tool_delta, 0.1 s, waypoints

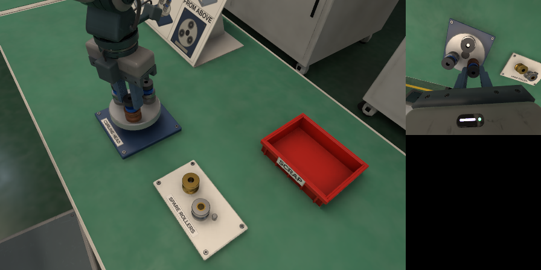R -121 412 403, 1 100 0, 86 -1 -50, 27. Base. Camera 528, 4 79 61, 100 -5 0

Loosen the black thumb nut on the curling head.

R500500500500500501515 B500500500
